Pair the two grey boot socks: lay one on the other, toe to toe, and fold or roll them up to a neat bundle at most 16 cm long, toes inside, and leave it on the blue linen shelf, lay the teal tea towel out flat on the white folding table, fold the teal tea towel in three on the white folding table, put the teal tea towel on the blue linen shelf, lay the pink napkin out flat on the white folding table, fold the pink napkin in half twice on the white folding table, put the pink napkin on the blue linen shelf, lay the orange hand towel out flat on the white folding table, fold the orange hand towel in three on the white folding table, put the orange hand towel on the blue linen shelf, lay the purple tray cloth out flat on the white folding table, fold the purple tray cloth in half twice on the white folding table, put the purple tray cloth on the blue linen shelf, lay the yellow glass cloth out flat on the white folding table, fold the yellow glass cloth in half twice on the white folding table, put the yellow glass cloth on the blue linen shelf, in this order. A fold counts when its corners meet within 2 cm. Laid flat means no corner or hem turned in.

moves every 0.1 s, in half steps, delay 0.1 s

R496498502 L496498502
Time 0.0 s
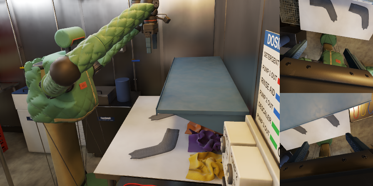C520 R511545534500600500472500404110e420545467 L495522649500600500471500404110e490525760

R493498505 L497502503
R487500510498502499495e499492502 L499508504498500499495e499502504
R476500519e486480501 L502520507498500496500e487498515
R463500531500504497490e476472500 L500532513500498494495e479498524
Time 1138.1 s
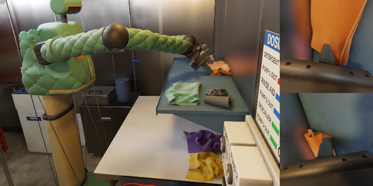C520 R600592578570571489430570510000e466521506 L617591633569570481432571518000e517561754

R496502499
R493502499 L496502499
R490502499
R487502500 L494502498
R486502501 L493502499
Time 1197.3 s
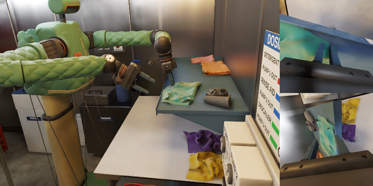C520 R506578492584553490447585505050e343538449 L536594542520598495518501598012e527544672

hold
hold
L499502504500500500496
hold
hold
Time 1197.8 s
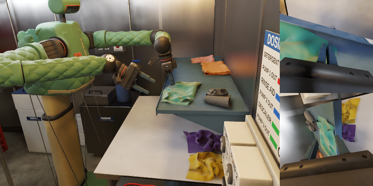C520 R506578492584553490447585505050e344538449 L536594542521598496518501598005e527544672

L496504505
L497504503500500500495
L499504504
hold
hold
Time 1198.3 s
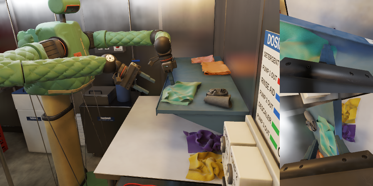C520 R506578492584553490447585505050e343538449 L536594542520598495518501598000e527544672

hold
L499502504
hold
L499504504
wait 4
L499496504
L499494504
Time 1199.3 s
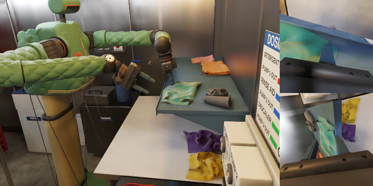C520 R506578492584553490447585505050e343538449 L536594542520598495518501598000e527544672

L497486503501500498500
L496478502
L496470502501502498500
L497470503
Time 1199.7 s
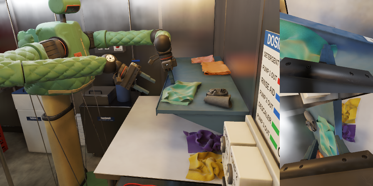C520 R506578492584553490447585505050e343538449 L536591542521598496519500598000e527543672

L497468503500500497500
L500468503
L502464504498500496500
L502458504498500496500
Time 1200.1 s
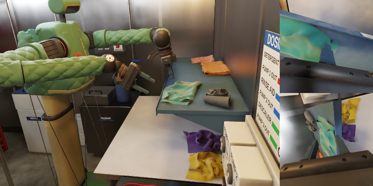C520 R506578492584553490447585505050e343538449 L536584542523597496519499598000e527540671

L500454503498500496500
L500454503500500494500
L500458503500500494500
L502462501500500494500e494480482
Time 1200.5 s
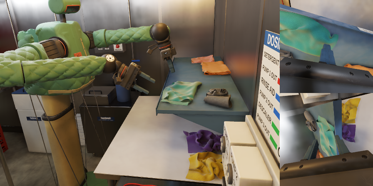C520 R506578492584553490447585505050e343538449 L537575542526596496519499598000e526535672

L502466501498500496500
L500470503498500496500
L500476503
L499482502
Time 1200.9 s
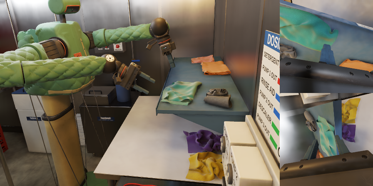C520 R506578492584553490447585505050e343538449 L537569542529595495519500598000e526530671

L497490503
hold
hold
L495500506500500500514
L494506508500500500510
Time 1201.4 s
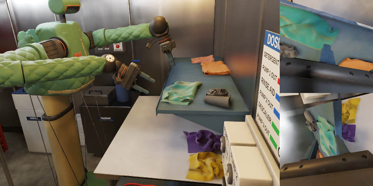C520 R506578492584553490447585505050e343538449 L537568542529595495519499598000e526529671

L491512511
L490518515500500500516
L487524518499500502500
L486526517499500502517
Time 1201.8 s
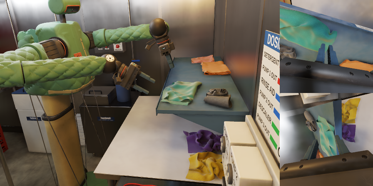C520 R506578492584553490447585505050e343538449 L536571543529595495519499598010e526531673

L484526518500500503500
L483526520500500503506
L484524518
L486520514500498500503e500512494
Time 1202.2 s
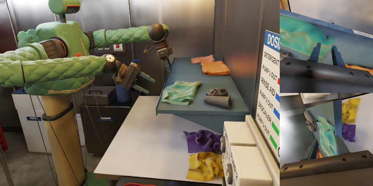C520 R506578492584553490447585505050e343538449 L533577547528596495519500598033e527535676

L489514509
L494508508500500503500
hold
hold
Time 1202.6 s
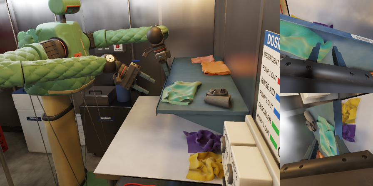C520 R506578492584553490447585505050e343539449 L531581548527596495518500598036e528537677

hold
L502498501500500500503
L504502498500502503496
L511506496500502506500
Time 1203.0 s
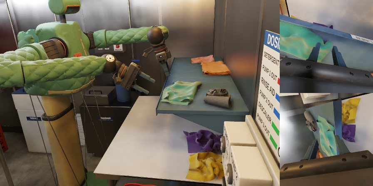C520 R506578492584553490447585505050e343539449 L531581548527596495518500598036e528537677

L515508495502502507491
L515510495501504508500
L515512495501504508500
L513512498502502507500
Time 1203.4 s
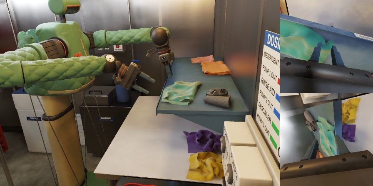C520 R506578492584553490447585505050e343539449 L535584546521598495521500598030e527539676

L508512499500502506500
L506512500500502503500
L503512500502500501503
L499514502502500501500
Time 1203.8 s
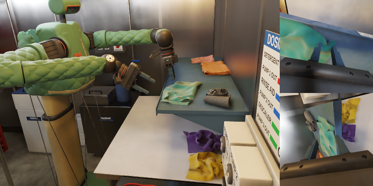C520 R506578492584553490447585505050e343539449 L537587545517598496522500597030e527542675

L500514503
L502512504499500502496
L502512504
L500508503
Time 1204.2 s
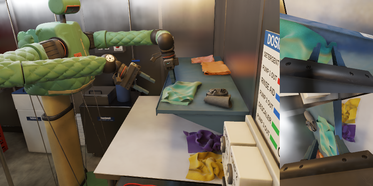C520 R506578492584553490447585505050e343539449 L538591545516599497522500597033e527544674

L499504502
hold
hold
L497496503500500500497
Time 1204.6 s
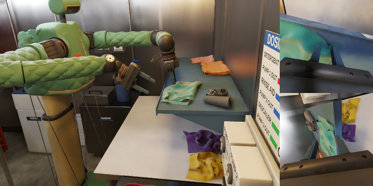C520 R506578492584553490447585505050e343539449 L538593545516599496522500598029e527545674

L499498504
L499500504500500500494
hold
hold
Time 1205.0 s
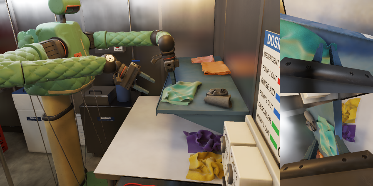C520 R506578492584553490447585505050e343539449 L538593545516599497522500597020e527545674

L496496505
L496496505500500500494
L499496504
L499496504500500500495
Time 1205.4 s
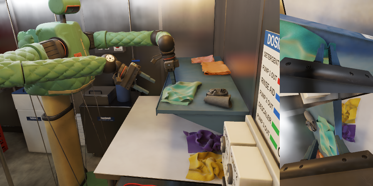C520 R506578492584553490447585505050e343539449 L538593545515599497522500598014e527545674

hold
L499498504
hold
L496498505500500500497
hold
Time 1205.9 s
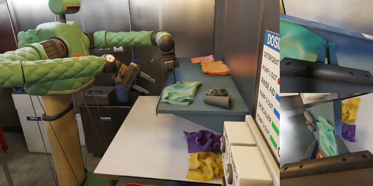C520 R506578492584553490447585505050e343539449 L538593545515599497522500598002e527545675

L498496506500500500504
L499496504500500500495
hold
hold
hold
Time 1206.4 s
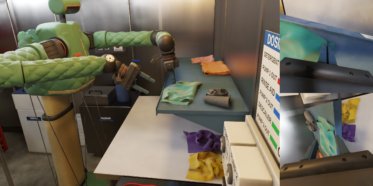C520 R506578492584553490447585505050e343539449 L538593546515599497522499597002e527545675

hold
hold
L498496506
hold
hold
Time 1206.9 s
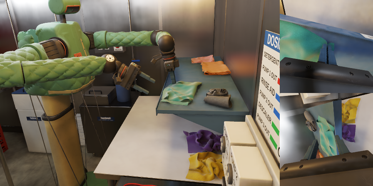C520 R506578492584553490447585505050e343539449 L538593546515599497522499597002e527545675

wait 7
L497494503
L499490502
L499484502498500499500
L499478502
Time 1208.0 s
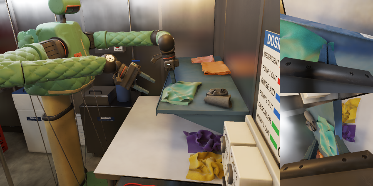C520 R506578492584553490447585505050e343539449 L538592546515599497522500597002e527545675

L499474504e497488485
L499472504498500499500
L499470504
L497470503498498496500
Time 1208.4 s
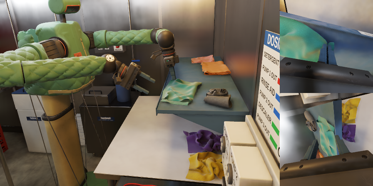C520 R506578492584553490447585505050e343538449 L538587546516599496522500597002e527542675

L499466502500498494500
L500460500498500493500
L500458500498500493500
L499458502498498493500
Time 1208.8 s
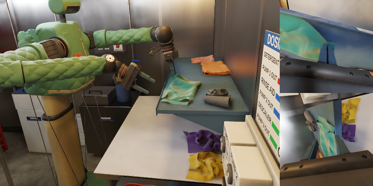C520 R506578492584553490447585505050e343538449 L539580545521598495522500598002e527538675

L500458503498498490500
L502458501498498490500
L503462500498500493500
L502468501498500493500e496482483
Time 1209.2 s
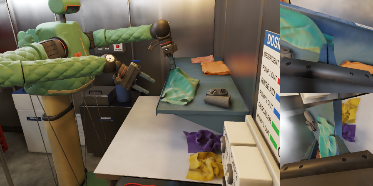C520 R506578492584553490447585505050e343538449 L539571545527596494521500598002e527533675

L500476503
L499482502
L497490503
hold
